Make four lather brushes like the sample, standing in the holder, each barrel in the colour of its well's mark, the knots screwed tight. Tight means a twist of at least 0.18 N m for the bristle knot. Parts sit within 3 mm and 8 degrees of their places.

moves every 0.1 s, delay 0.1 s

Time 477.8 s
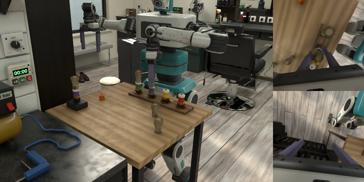C523 R427605656500600500579500439128e437571722 L520625554500600500518500598054e586565518

L500500499500454500500
L500500499500449500500e501495500
L500500500500447500500e501494500
L500500500500447500500e501496500
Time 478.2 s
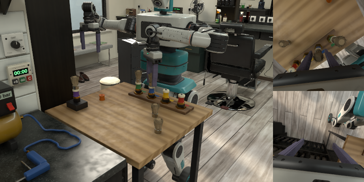C523 R426605656500600500579500439128e437571722 L520625554500600500457500590054e586564518

L500501500500447500500e501497500
L500500500500447500500e501497500
L501500501500447500500e500497501
L501501500500447500500e500497501
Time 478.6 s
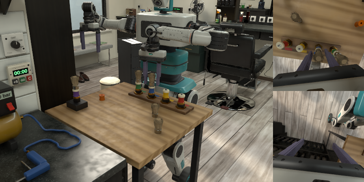C523 R426605656500600500579500439128e437570722 L520625554500600500405499531054e586562518

L500500499500447500500e501497500
L500500500500447500500e500496500
L500501500500447500500
L499500500500447500500
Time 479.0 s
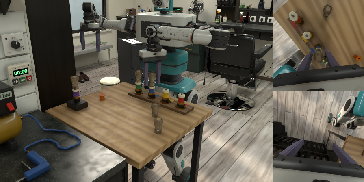C523 R426605656500600500579500439128e437571722 L520625554499600500408499461054e587561518

L499499500500446500500
L500499501500447500500e499494501
L500500501500447500500e499493501
L500500500500447500500e499495501
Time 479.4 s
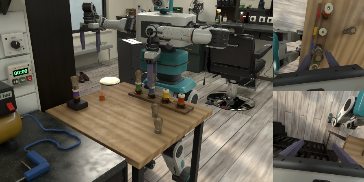C523 R427605656500600500579500439128e437571722 L520625553499600499474499403054e587559519

L500500500501447500500e500497501
L500500500501447500500e500497501
L500500500500447500500e500496500
L501500500500447500500e500495501
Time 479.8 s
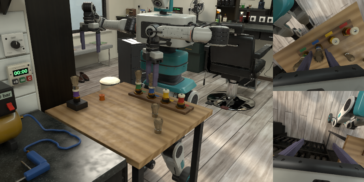C523 R426605656500600500579500439128e437571722 L520625554500600500553500415054e587558519

L501501500500447500500
L500500500500447500500
L500499500500447500500
L500500500500447500500e501495500
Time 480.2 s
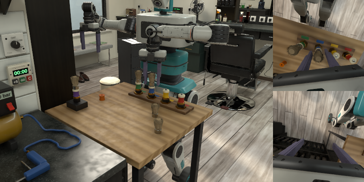C523 R426605656500600500579500439128e437571722 L521626554501600499598499480054e587556519

L500500500500449500500e501494501
L500500500500458500500e501495501
L500500500500470500500
L500499500500484501500
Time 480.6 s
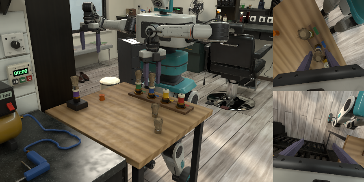C523 R427605656500600500579500439128e437571722 L521626554501600500586499551054e587554520

L500500500
hold
L500500500500500500496
hold
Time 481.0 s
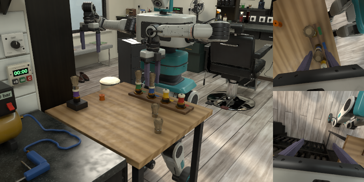C523 R427605656500600500579500439128e437571722 L521625554500600500578500563054e587553520

L500500500
L500500500500501500496
hold
L500500500500500500496
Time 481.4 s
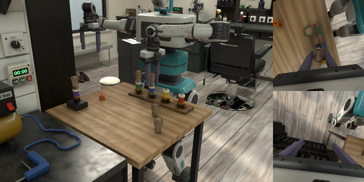C523 R426605656500600500579500439128e437571722 L521625554500600500578500562046e587554520

hold
L500500500500500500496
hold
L500500500500500500496
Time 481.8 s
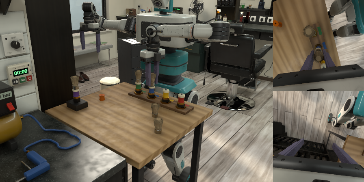C523 R426605656500600500579500439128e437571722 L521625554500600500578500563038e587554520

hold
L500500500500500500496
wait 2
L500500500500512500500
L500501500500526500500
L500501500500538500500
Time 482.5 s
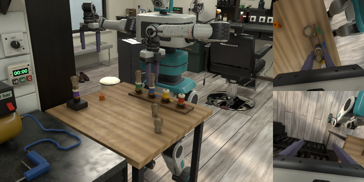C523 R426605656500600500579500439128e437571722 L521625554500600500582500557037e587554520

L500501500500547500500e500503499
L500501500500551500500e500502499
L500501500500552500500e500504499
L500501499500553500500e500505500
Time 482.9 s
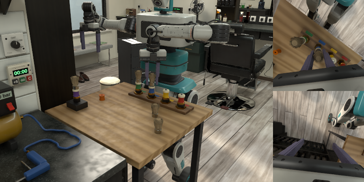C523 R427605656500600500579500439128e437571722 L521625554500600500600500493037e587555519

L499501499500553500500e499505500
L500501500500552500500e499505500
L500501500500552500500e500504499
L500501500500552500500e500504499
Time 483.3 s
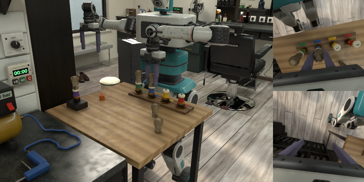C523 R426605656500600500579500439128e437571722 L520626553500600500565500424037e587557519

L500501500500552500500e499504500
L500501500500552500500e499504500
L500501500500552500500e499504500
L500500500500552500500e499503500
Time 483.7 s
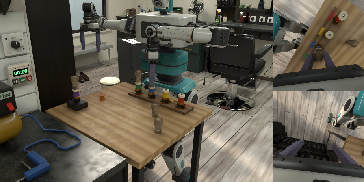C523 R426605656500600500579500439128e437571722 L520626553500600499491499400037e587559519

L500500500500552500500e499504500
L500500500500552500500e499503500
L500500500500553500500e499503500
L500500500500553500500e499503500
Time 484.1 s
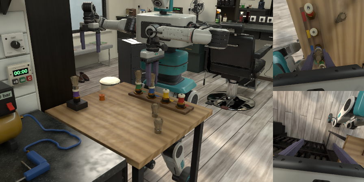C523 R426605656500600500579500439128e437571722 L520626553499600500422500437037e587560519

L501500500500552500500e499503500
L501500500500552500500e499503500
L501500500500552500500e500503500
L501500500500552500500e500503500
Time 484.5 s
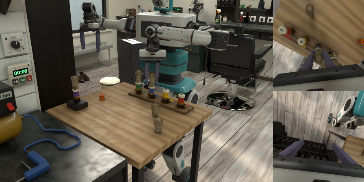C523 R426605655500600500579500439128e437570722 L520626554499600500400499502037e587562518

L501500500500552500500
L500500500499552500500
L500500500499552500500
L500500500500552500500
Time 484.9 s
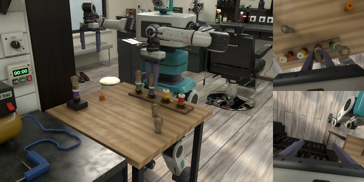C523 R427605656500600500579500439128e437571722 L520626554500600501439499579037e586564518

L500501499500551500500e501501500
L500501499500543500500e501499500
L500501499500531500500
L500501499500517500500
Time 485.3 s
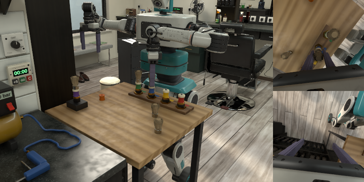C523 R427605656500600500579500439128e437571722 L520626554500600501501500600037e586564518

hold
L500501500
hold
L500501500500500500517
hold
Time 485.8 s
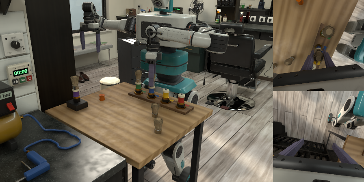C523 R427605656500600500579500439128e437571722 L520626554500600501523499597037e586565518

hold
hold
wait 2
L500500500500499500500
L500500500500492500500
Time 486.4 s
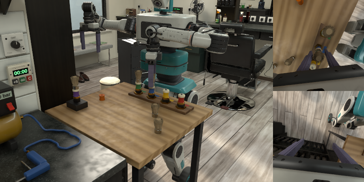C523 R427605656500600500579500439128e437571722 L520626554500600501523499597054e586565518

L500500500500483500500
L500500500500468500500
L500500500500454500500
L501500500500448500500e500495501
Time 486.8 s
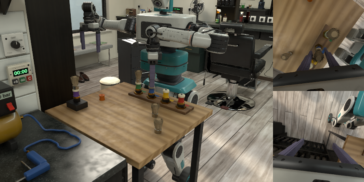C523 R426605656500600500579500439128e437571722 L520626554500600501495499600054e586565518

L501500500500447500500e500494501
L500499500500447500500e501496500
L500500500500447500500e500497500
L500500500500446500500e500497500
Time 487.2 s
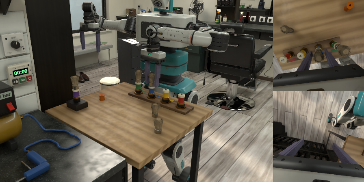C523 R426605656500600500579500439128e437571722 L520626554500600501425499566054e587563518

L500500500500446500500e500497500
L500500500500447499500e499497500
L499500500500447500500e498497501
L499500501500447500500e500497500
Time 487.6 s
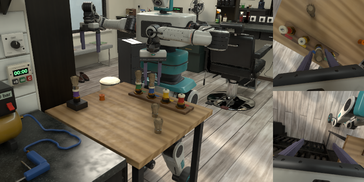C523 R427605656500600500579500439128e437570722 L520626554500600500400500490054e587562518

L500499501500447500500e500496500
L500500500500447500500e499496501
L500500500500447500500e499497501
L500499500500447500500e500497500
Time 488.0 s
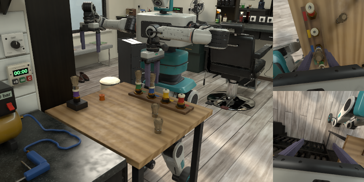C523 R427605656500600500579500439128e437571722 L520626554499600500439499421054e587560519

L500499500500447500500e500496500
L500501500500447500500e499496501
L499500500500447500500e499496501
L500499500501447500500e500496501
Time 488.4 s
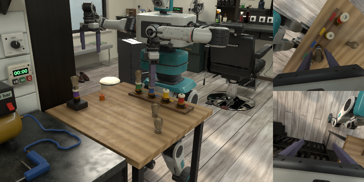C523 R427605656500600500579500439128e437571722 L520626553500600499515499401054e587559519

L501500500501447500500e502496500
L501501500500447500500
L500500500500447500500
L499500500500447500500
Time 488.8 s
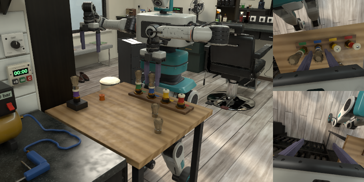C523 R427605656500600500579500439128e437571722 L521626553500600500576500435054e587557519

L500500500500447500500e500495501
L500500500500447500500e501493501
L500500500500449500500e501495501
L500500500500458500500e501497500
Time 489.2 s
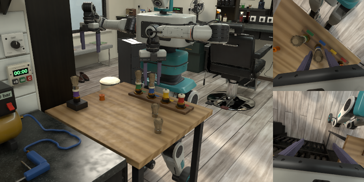C523 R427605656500600500579500439128e437571722 L521626554501600500599499510054e587555519

L500500500500470500500e501498500
L500501500500484500500e501498500
hold
hold
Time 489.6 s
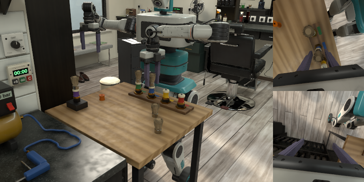C523 R427605656500600500579500439128e437571722 L521626554501600500578499563054e587554519

L500500500500501500496
hold
hold
L500500500500500500496
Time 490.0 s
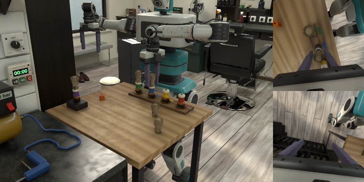C523 R426605656500600500579500439128e437571722 L521626554501600500578499562050e587554519

hold
L500500500500500500496
hold
L500500500500500500496
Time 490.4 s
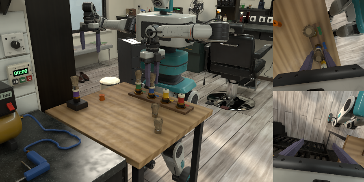C523 R426605656500600500579500439128e437571722 L521626554501600500578499562042e587554519

hold
L500500500500500500496
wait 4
L500500500500512500500
L500500500500526500500
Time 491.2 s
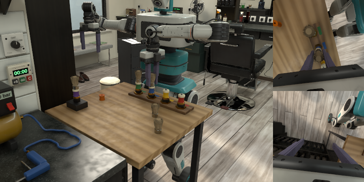C523 R426605656500600500579500439128e437571722 L521626554501600500578499562038e587554519

L500500500500538500500
L500499500500547500500
L500499500500551500500
L500499500500552500500e500502500
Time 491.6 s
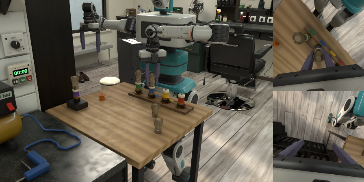C523 R426605656500600500579500439128e437571722 L521626554501600500597499523038e587556519

L500500500500553500500e500501500
L500500500500553500500e501502499
L500500500500552500500
L500500500500552500500
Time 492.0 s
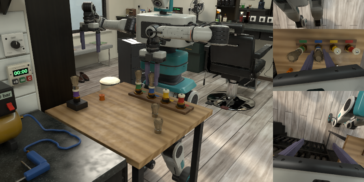C523 R426605656500600500579500439128e437571722 L520626553500600500578500438038e587557519

L500500500500552500500
L500500500500552500500
L500499500500552500500e499501500
L500499500500552500500e500500500
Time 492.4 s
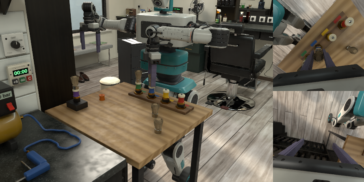C523 R426605656500600500579500439128e437571722 L520626553500600500520500402038e587560519

L499500500500552500500e499501500
L500500500500552500500
L500500500500553500500
L501500500500553500500
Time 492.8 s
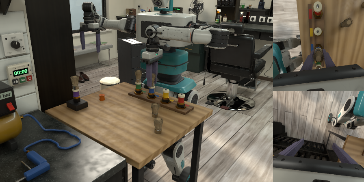C523 R426605656500600500579500439128e437571722 L520626553500600500436500423038e587560519

L500500500500552500500
L500500500500552500500e500501500
L500500500500552500500
L501500500500552500500
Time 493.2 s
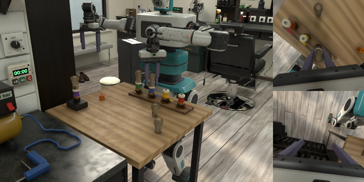C523 R427605656500600500579500439128e437571722 L520626554500600500400500492038e586562518

L501500500500552500500
L500500500500552500500e499501500
L500500500499552500500e499499500
L500500500499552500500e499501500
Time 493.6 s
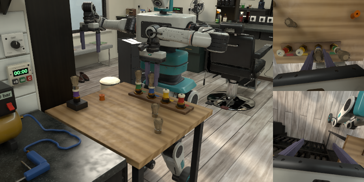C523 R426605656500600500579500439128e437571722 L520626554500600501424499566038e586564518

L500500500500553500500e500502500
L500500500500551500500
L500500500500542500500
L500500500500531500500
